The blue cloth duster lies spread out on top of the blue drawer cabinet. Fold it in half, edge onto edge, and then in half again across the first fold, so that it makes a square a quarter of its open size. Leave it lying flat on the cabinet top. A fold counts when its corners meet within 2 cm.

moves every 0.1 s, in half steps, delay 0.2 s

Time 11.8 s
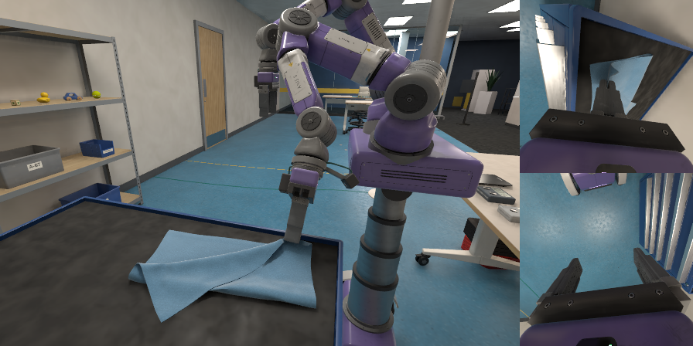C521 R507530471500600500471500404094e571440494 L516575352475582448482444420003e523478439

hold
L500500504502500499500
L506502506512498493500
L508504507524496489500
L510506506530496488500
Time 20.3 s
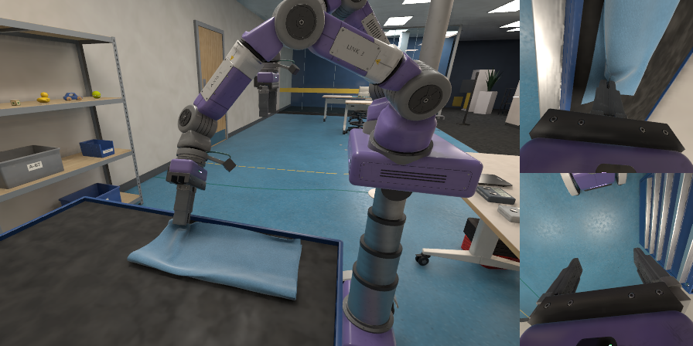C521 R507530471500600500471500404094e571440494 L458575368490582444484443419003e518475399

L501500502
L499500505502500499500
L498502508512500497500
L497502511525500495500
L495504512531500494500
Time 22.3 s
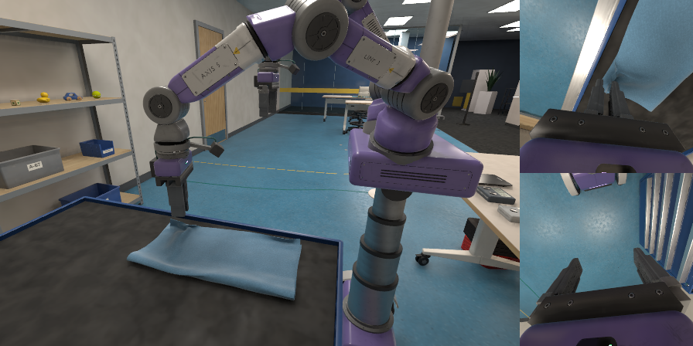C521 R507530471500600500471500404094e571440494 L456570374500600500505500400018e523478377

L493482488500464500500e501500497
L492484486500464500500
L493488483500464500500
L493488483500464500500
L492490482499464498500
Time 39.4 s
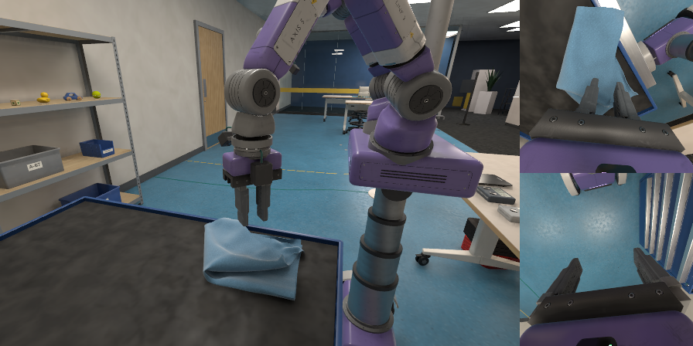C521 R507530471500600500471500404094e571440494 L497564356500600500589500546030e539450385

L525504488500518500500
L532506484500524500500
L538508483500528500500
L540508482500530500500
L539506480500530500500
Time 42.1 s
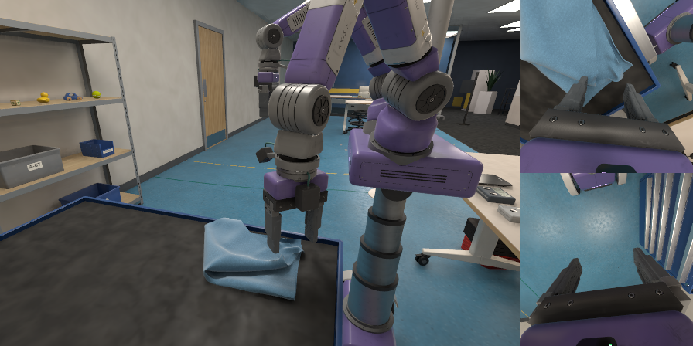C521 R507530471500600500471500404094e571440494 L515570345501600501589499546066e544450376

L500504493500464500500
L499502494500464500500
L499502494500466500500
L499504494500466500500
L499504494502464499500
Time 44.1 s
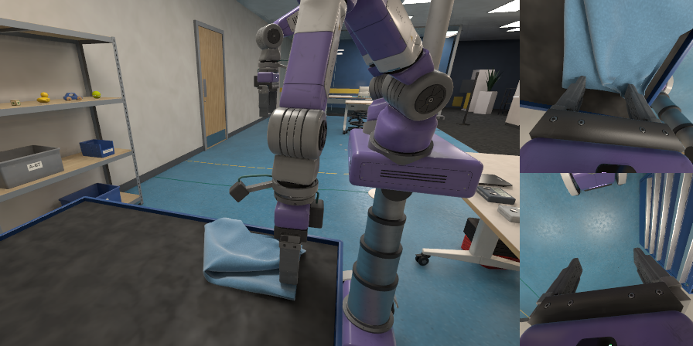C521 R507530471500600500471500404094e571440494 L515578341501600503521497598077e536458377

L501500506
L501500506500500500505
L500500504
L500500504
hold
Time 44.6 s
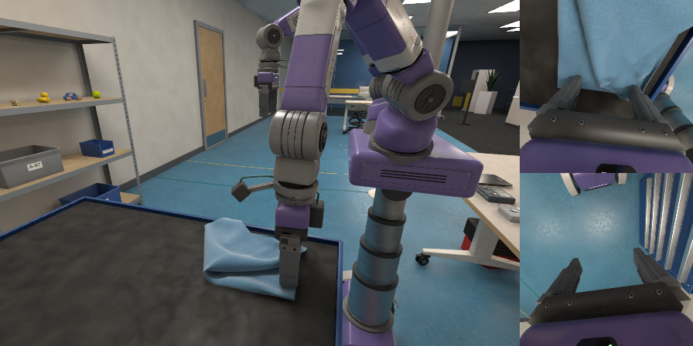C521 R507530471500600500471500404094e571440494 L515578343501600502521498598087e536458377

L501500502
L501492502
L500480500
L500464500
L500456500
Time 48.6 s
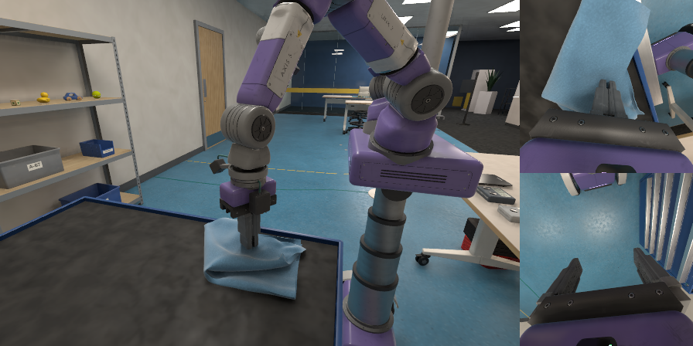C521 R507530471500600500471500404094e571440494 L495578355500600500581500559000e531460384

L499486498
L500476496500502500500
L500474496500504500500
L501484497e512490493
L500494500e507496492
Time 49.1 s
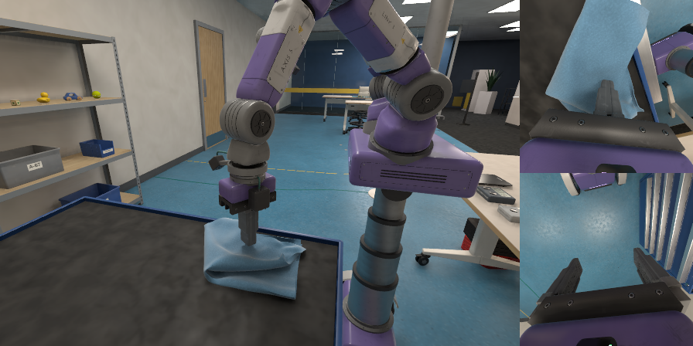C521 R507530471500600500471500404094e571440494 L495574355500600500581500558000e533457385

Le501500497
L500500500
hold
hold
L502492499500496500500
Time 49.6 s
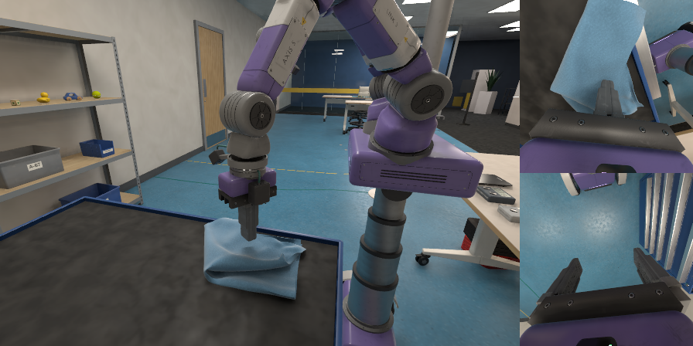C521 R507530471500600500471500404094e571440494 L495573354500600500582500557000e534457384

L505486497500490500540
L509486495500482500540
L512488493502476499540
L517490490502470499540
L522492485500468500540
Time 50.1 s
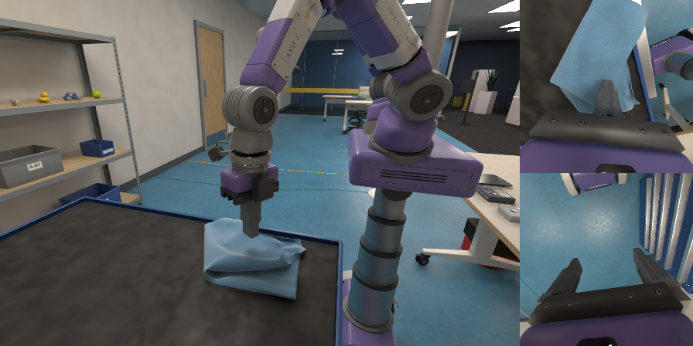C521 R507530471500600500471500404094e571440494 L497570353500600500574500567000e535455384

L526496485500466500540
L529498483500466500540
L529500483502466499527
L530500480502466499500
L530504480500466500500
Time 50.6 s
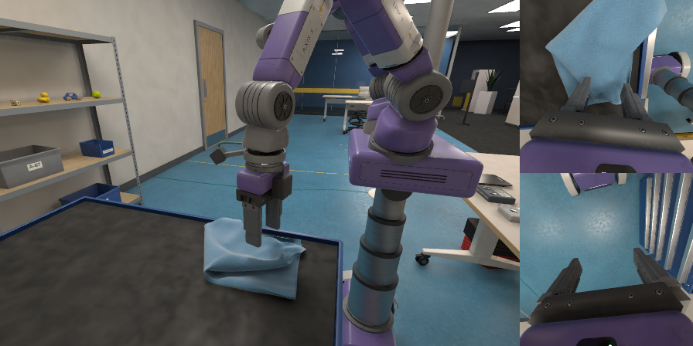C521 R507530471500600500471500404094e571440494 L504569349500600501550499587068e538453383

L530506480500468500500
L529508483500468500500
L528508484500468500500
L523508487502470499500
L517508490502474499500
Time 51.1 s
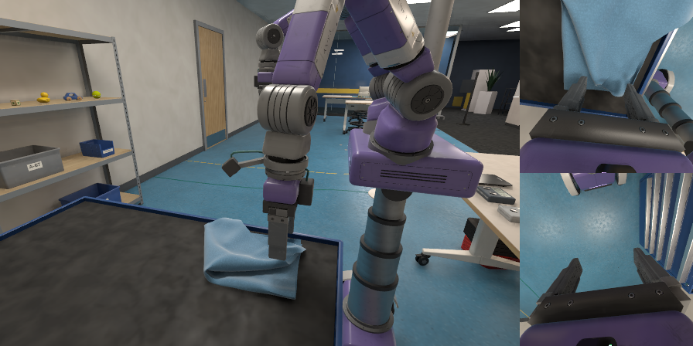C521 R507530471500600500471500404094e571440494 L512570344500600501521499598068e539452381

L510506494500480500500
L507508496499486498500
L503518498499492498500
L501530497
L499530498
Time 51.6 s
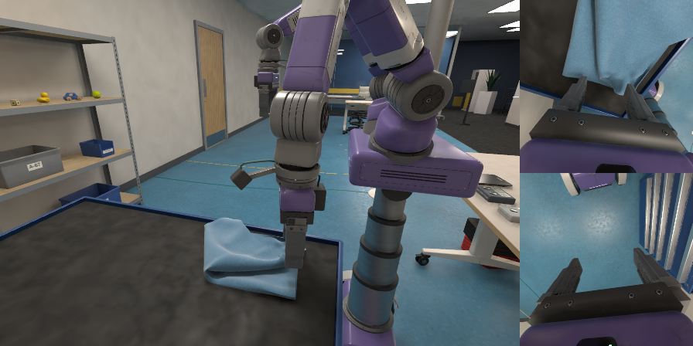C521 R507530471500600500471500404094e571440494 L515574343500600502504498600068e538454380

L500524500
L500516500
L501510502
L500506500
hold
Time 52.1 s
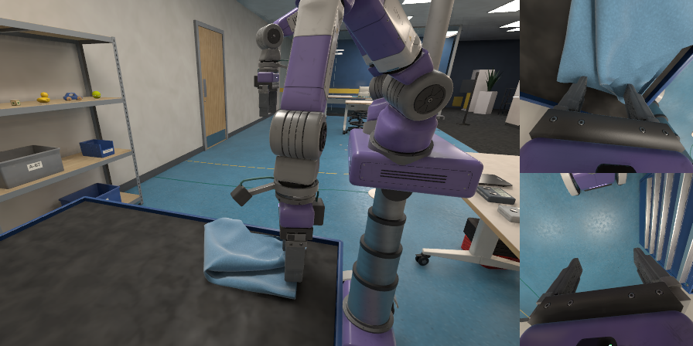C521 R507530471500600500471500404094e571440494 L515579343500600501504499600068e535458378

hold
L500504500500500500505
L500504500500500500510
hold
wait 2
L500504500500500500506
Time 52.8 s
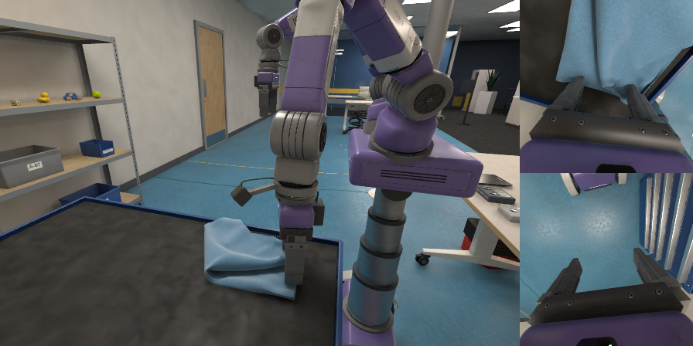C521 R507530471500600500471500404094e571440494 L515579343500600501504499600077e535458378

hold
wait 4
L502502499
L502492499
L501482502
L499478503500504500500
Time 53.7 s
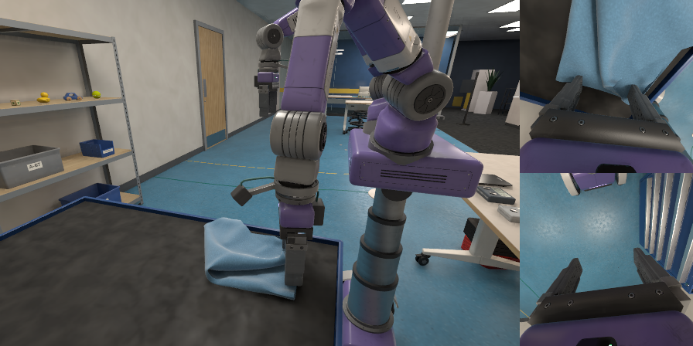C521 R507530471500600500471500404094e571440494 L515578342500600501504499600083e536457379

L497476502498510501460
L492476502498520501460
L487478505500526500460
L483480507500530500500
L483480510500534500500
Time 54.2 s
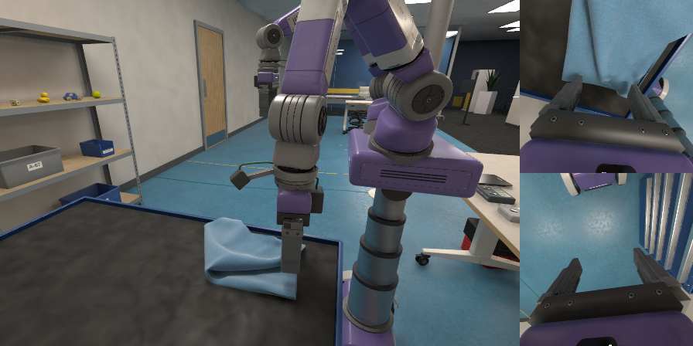C521 R507530471500600500471500404094e571440494 L514572343500600500517500599083e538453381

L484486509500532500470
L486492508500526500500
L491496505500520500500
L495498503500516500500
hold
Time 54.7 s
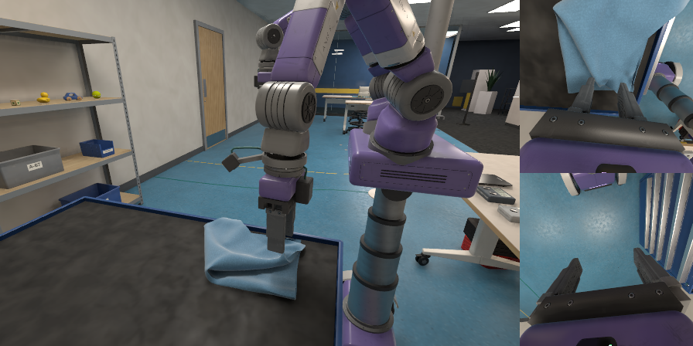C521 R507530471500600500471500404094e571440494 L510569345500600500542500591040e540452382

L498500501
L500500500500500500500
hold
L500500500
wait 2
L494502506500508500491
L487506514500516500500
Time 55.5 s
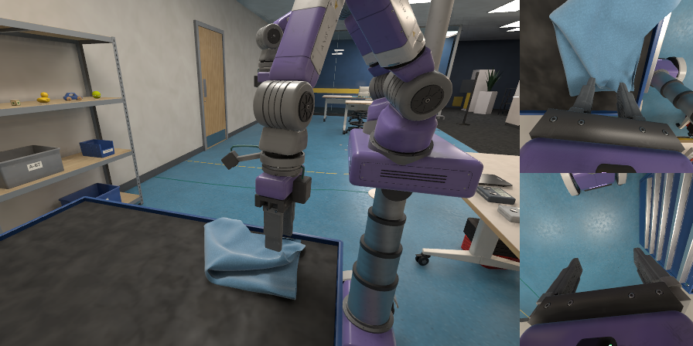C521 R507530471500600500471500404094e571440494 L509568346500600500545500589040e540451382

L481508523500522500500
L476508527500526500500
L472510532500532500500
L472512535500534500500
L474512531500532500500
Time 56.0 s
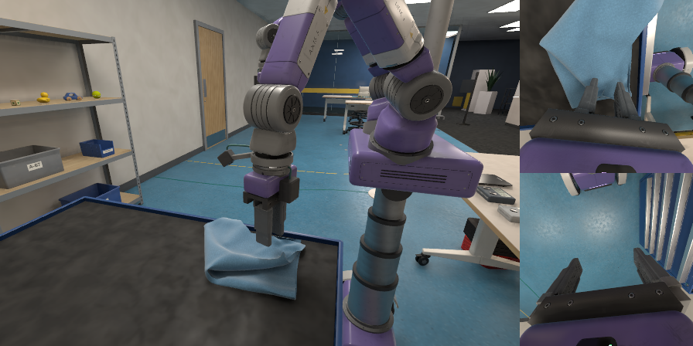C521 R507530471500600500471500404094e571440494 L504570352500600500564500577031e537453384

L479512524500528500500
L486510515500522500500
L490510510500516500500
L496518505500510500500
L499526503
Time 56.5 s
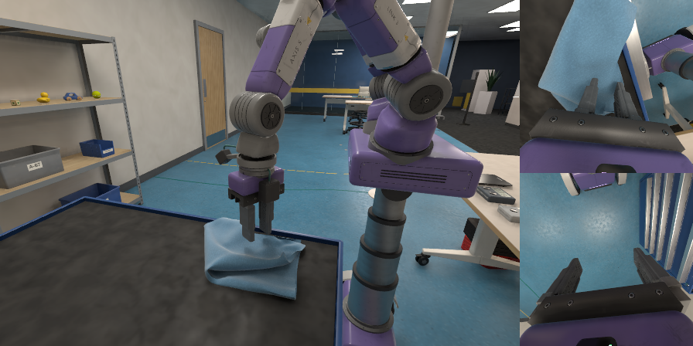C521 R507530471500600500471500404094e571440494 L499574357500600500580500560031e534455385

L500524500
L499516498
L496508498
L494502497500500500490
L493500495
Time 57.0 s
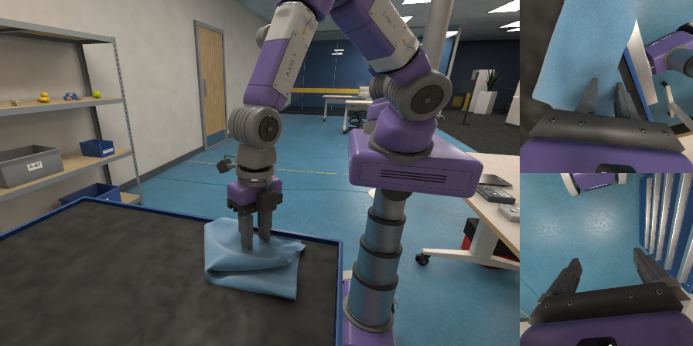C521 R507530471500600500471500404094e571440494 L498578358500600500581500559031e532458384

L492502493500500500490
L492502493500500500490
L492500493498500501490
L495500496500500500494
L496502498500500500494
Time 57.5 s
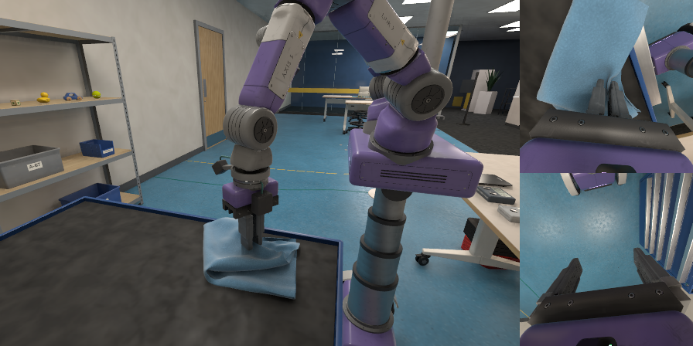C521 R507530471500600500471500404094e571440494 L496578356500600500581500559011e531460384

hold
L499500498
L499492498
L498484497
L500476496500502500500
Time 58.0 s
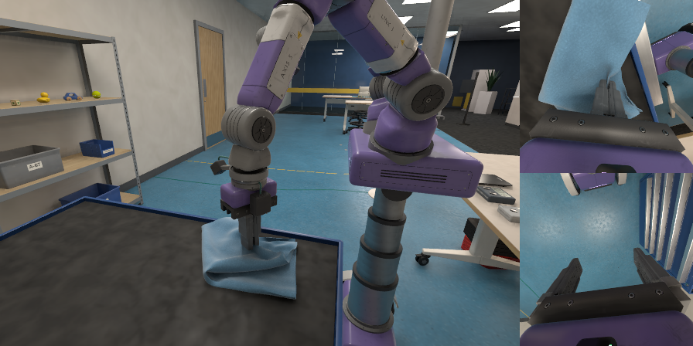C521 R507530471500600500471500404094e571440494 L496578355500600500581500559004e531460384

L500472496
L502482499500502500500
L500494500
hold
hold
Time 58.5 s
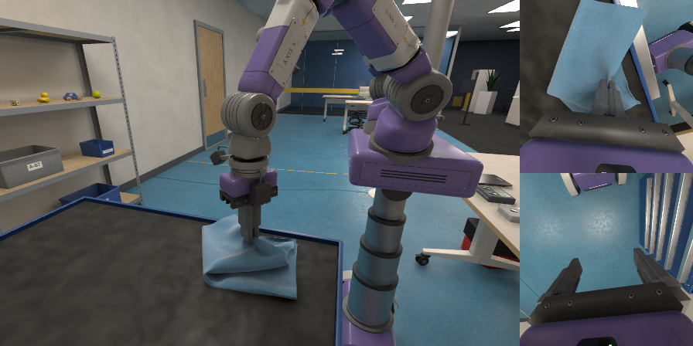C521 R507530471500600500471500404094e571440494 L496573355500600500582500557004e533457385

hold
L501494495500514500500
L501486490500528500500
L500482488500534500500
L501486490500534500500
L501492495500522500500
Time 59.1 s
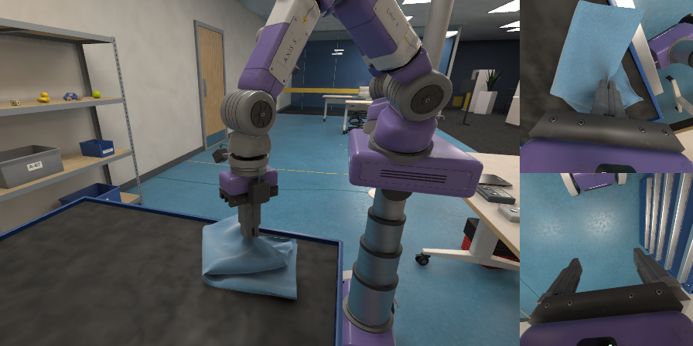C521 R507530471500600500471500404094e571440494 L496571353500600500589500546004e535455383

L501496497
hold
hold
L499506503500492500500
L500510507500482500500
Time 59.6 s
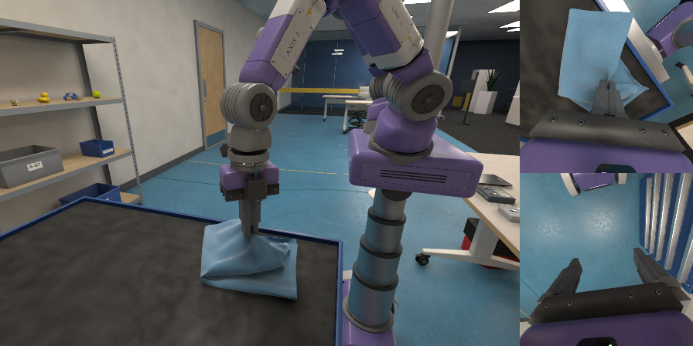C521 R507530471500600500471500404094e571440494 L496569352500600500594500534004e536455382

L500512507500478500500
L500514507500478500500
L501520509500476500500
L499526510501476502500
L498526508499482505500
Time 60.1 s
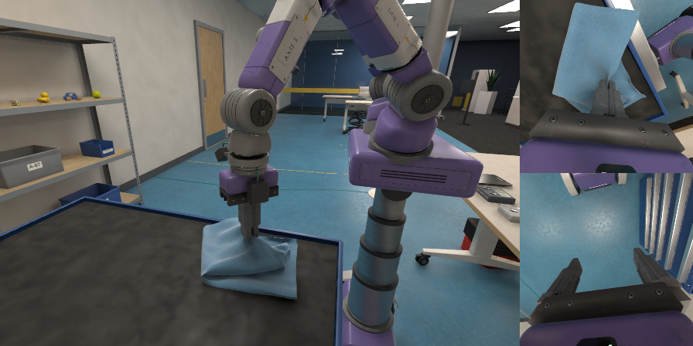C521 R507530471500600500471500404094e571440494 L496572354500600500587500549004e534457384

L500524504495490507500
L500518504
L501512502498500504508
L504506502
L506502503500500500516
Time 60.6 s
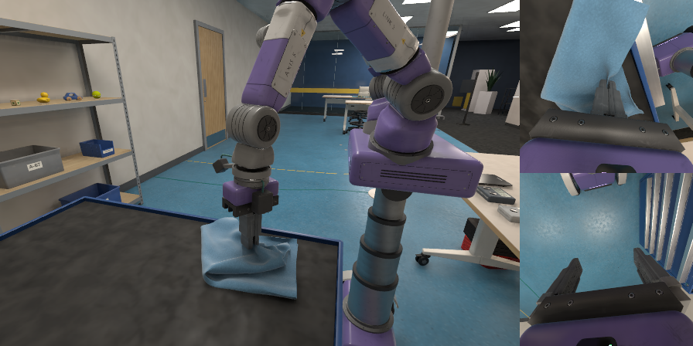C521 R507530471500600500471500404094e571440494 L496578356496600497581504559004e532459384

L507504505
L508504507501500497523
L509504508502500496500
L510504506502500496507
L509504504
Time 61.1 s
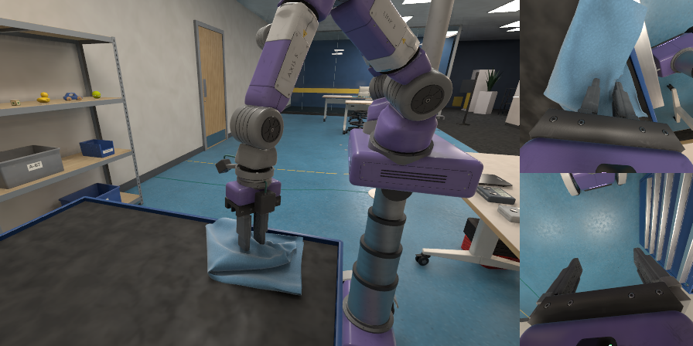C521 R507530471500600500471500404094e571440494 L497578357496600497581505559028e532458385

L507504505
hold
L504504502
hold
L503502501
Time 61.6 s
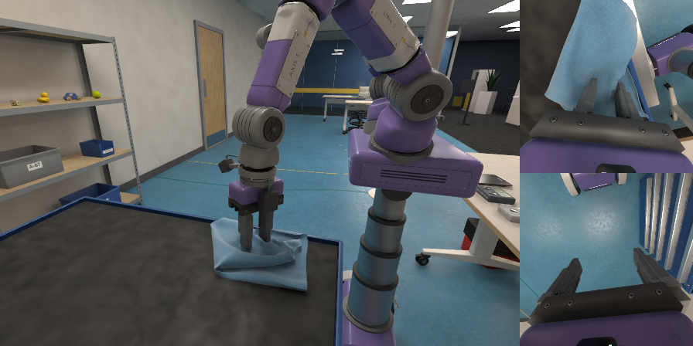C521 R507530471500600500471500404094e571440494 L499579358497600498581503559034e533458385

L502492499
L502482499
L501476497500504500500
L501472495502508499500
L503472485501514497500
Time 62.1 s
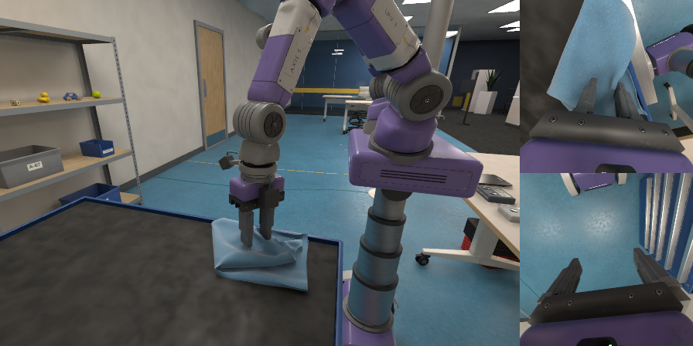C521 R507530471500600500471500404094e571440494 L499575358497600498581503558035e534455385

L502472476501518497500
L505476472501520497500
L506482474502520499500
L505490481502518499500
L502496487501512497500
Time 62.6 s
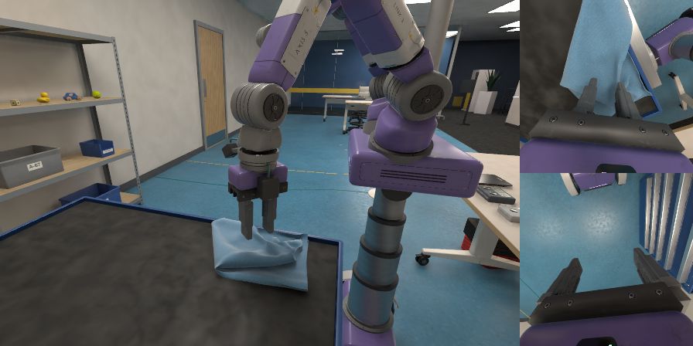C521 R507530471500600500471500404094e571440494 L500569352499600500590501544035e538453382

L499498494499506498500
hold
hold
hold
L505504504500502500540
L509506508501506502500
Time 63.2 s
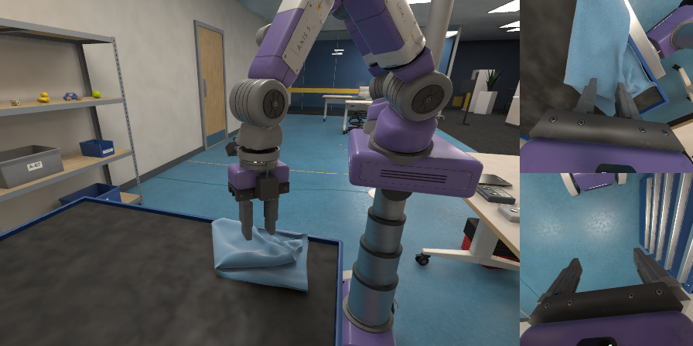C521 R507530471500600500471500404094e571440494 L500568350500600500592500539035e539453381

L512510514501510502500
L516512516500512500500
L517512518500512500500
L513510515498512501500
L510510510498510501500
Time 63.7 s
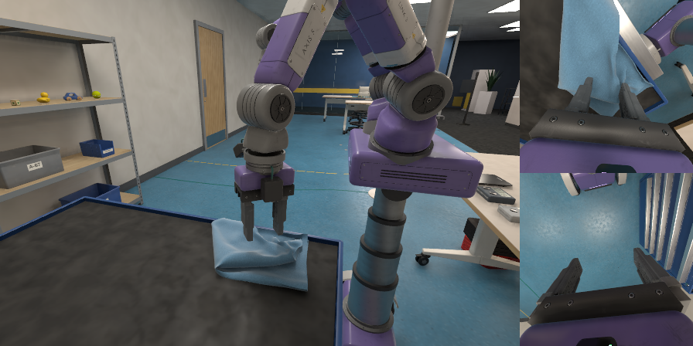C521 R507530471500600500471500404094e571440494 L503570353500600500595500532063e540452381

L507510508500506500500
L504518502
L501530502
L500530500
L499522498
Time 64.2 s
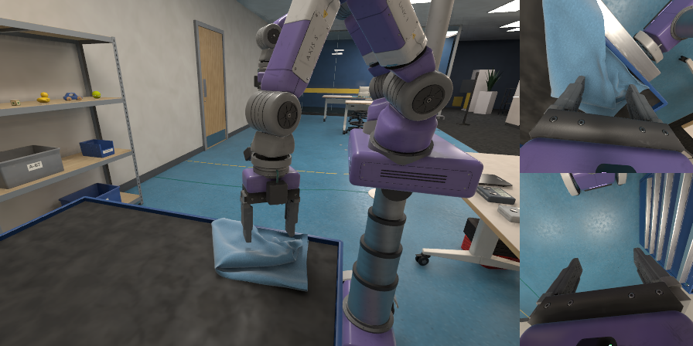C521 R507530471500600500471500404094e571440494 L505574355499600500597501526075e538454380

L500514500
L500508500
hold
L500502500500502500505
hold
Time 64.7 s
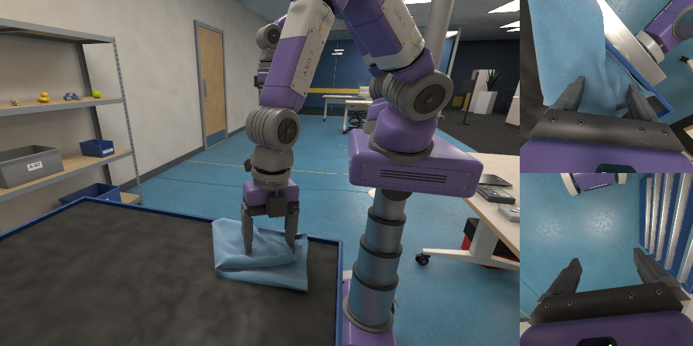C521 R507530471500600500471500404094e571440494 L505579355499600500597501526075e536456379

L499502498500500500510
L497502499
hold
L498502497
L496502493
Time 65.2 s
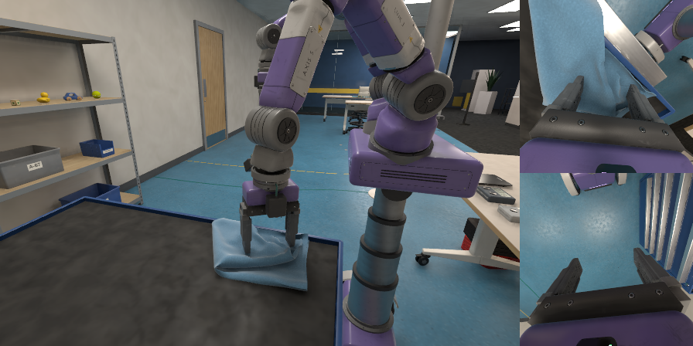C521 R507530471500600500471500404094e571440494 L505579355499600500597501525085e536456379

L491502489
L488502484
L485502478
L483502478
L485502481
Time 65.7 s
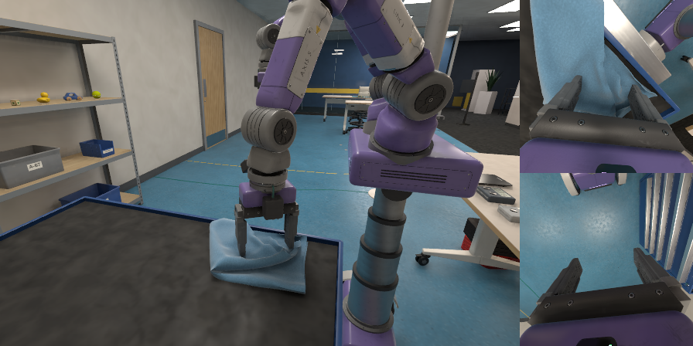C521 R507530471500600500471500404094e571440494 L503579353499600500597501525085e536458378

L489502485
L495492491e507498492
L498482497
L500478500
L498480501500500500460
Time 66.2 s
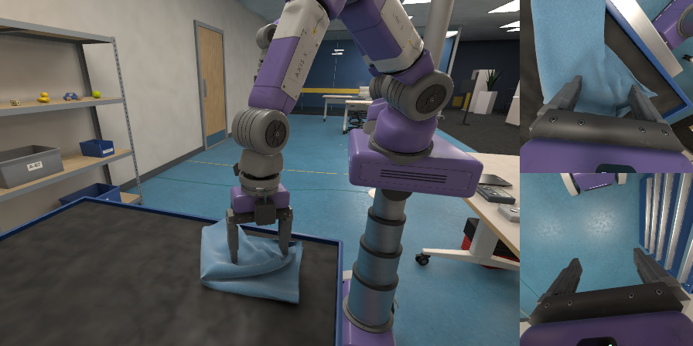C521 R507530471500600500471500404094e571440494 L500577349499600500597501525085e536458377

L496478498500498500460
L495474496500496500460
L493472495500494500500
L493474495
L492482493501496497466
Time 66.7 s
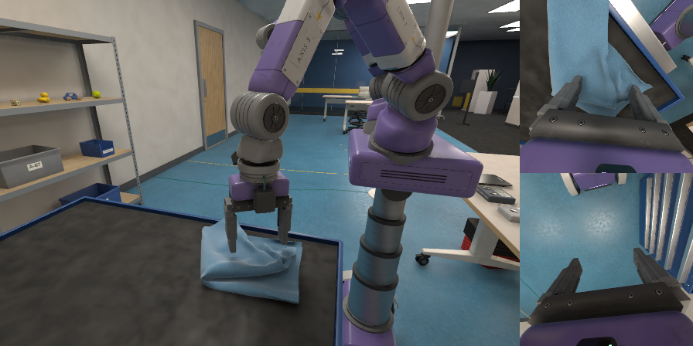C521 R507530471500600500471500404094e571440494 L500571348499600500596501527077e539455378

L493490495501496497500
L495496499500496500500
hold
hold
hold
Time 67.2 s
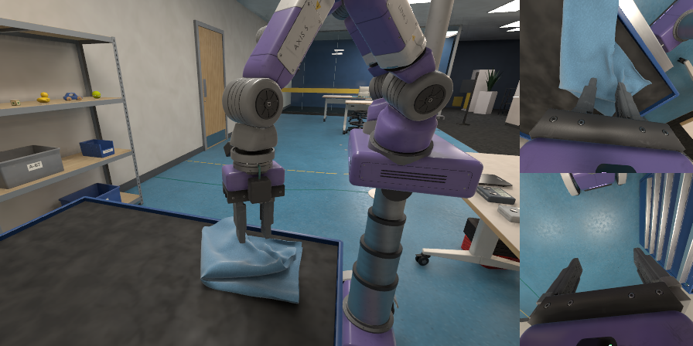C521 R507530471500600500471500404094e571440494 L498568347500600500595500531035e539454379

L506504499500498500535
L511508498500494500500
L518512499500490500500
L522516501500488500500
L521516500500486500500
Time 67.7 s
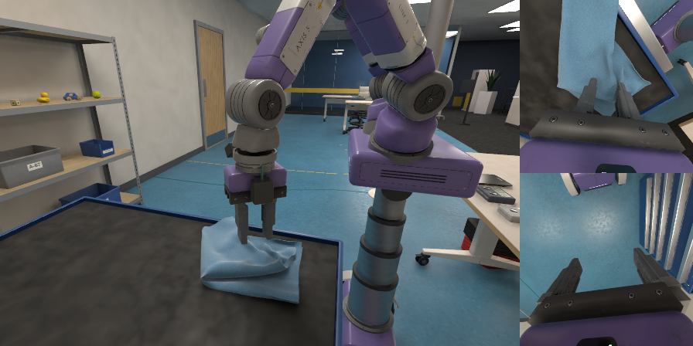C521 R507530471500600500471500404094e571440494 L499569347500600500594500534048e539454378

L521514500500486500500
L516512500500490500500
L509510499500494500500
L504516500500496500500
L503526501
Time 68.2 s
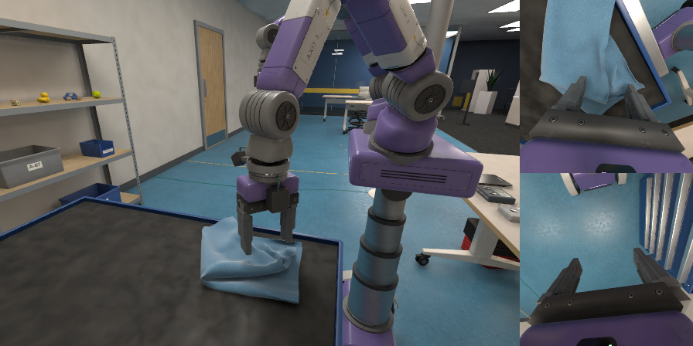C521 R507530471500600500471500404094e571440494 L504573347500600500590500544070e539454378

L500528500
L497520499
L500514500
L500510500
L500506500
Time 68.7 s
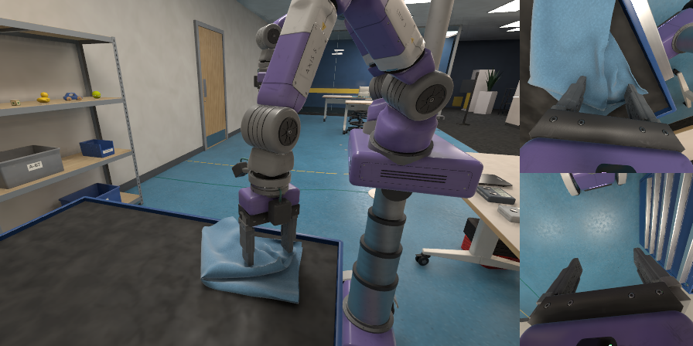C521 R507530471500600500471500404094e571440494 L505578347500600500589500545070e536458376

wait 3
L500506500500500500503
L503506501
L504506502502500499507
L504506502
L505506501
L504506502
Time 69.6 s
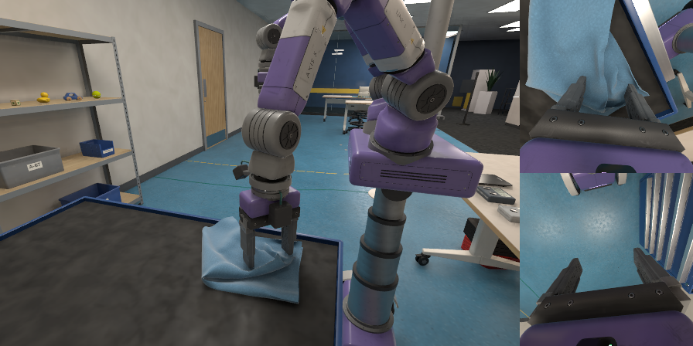C521 R507530471500600500471500404094e571440494 L505579347500600500589500545077e536458376

hold
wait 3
L505506501499500498506
L506506503499500498512
L509506504
L509506504
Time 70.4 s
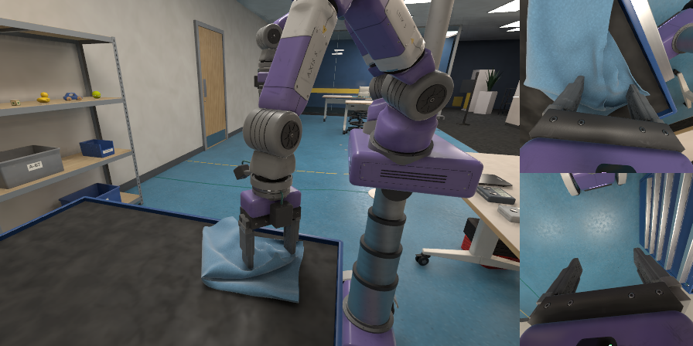C521 R507530471500600500471500404094e571440494 L506579348500600500589500545077e536458376

L506506503
hold
hold
L503504501
L503494501
L503482501
